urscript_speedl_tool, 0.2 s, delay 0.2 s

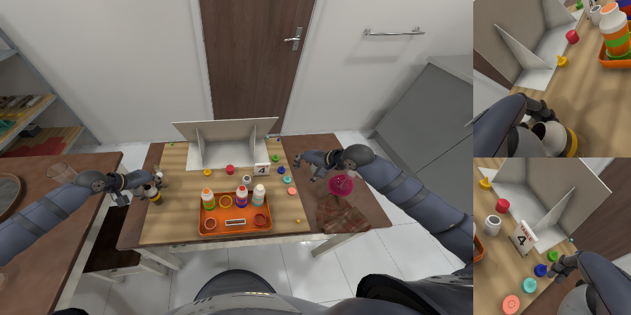R 261 550 378, 0 100 0, -47 0 88, 60, tips 15 9 124, 24 84 126, 7 84 125, -10 40 66, -21 39 59. L -335 611 328, -1 100 -1, -57 -1 -82, 41, tips 15 -17 124, 24 -74 126, 6 -72 126, -10 -40 66, -22 -39 59. Base. Camera 702, 0 77 64, 100 0 0

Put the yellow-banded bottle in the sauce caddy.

speedl(in_tool([0.000, 0.000, 0.000, 0.00, 0.00, 0.00]), a=5) # right
rq_move(94) # right
set_thumb([0.000, 0.000, 0.000]) # right
set_index([0.000, 0.000, 0.000]) # right
set_middle([0.000, 0.000, 0.000]) # right
set_ring([0.000, 0.000, 0.000]) # right
set_little([0.000, 0.000, 0.000]) # right
speedl(in_tool([0.000, 0.000, 0.000, 0.00, 0.00, 0.00]), a=5) # left
rq_move(193) # left
set_thumb([0.005, -0.069, -0.010]) # left
set_index([-0.005, 0.035, -0.004]) # left
set_middle([0.000, 0.011, -0.008]) # left
set_ring([0.000, 0.000, -0.013]) # left
set_little([0.004, 0.000, -0.011]) # left
set_base([0.000, 0.000, 0.00])
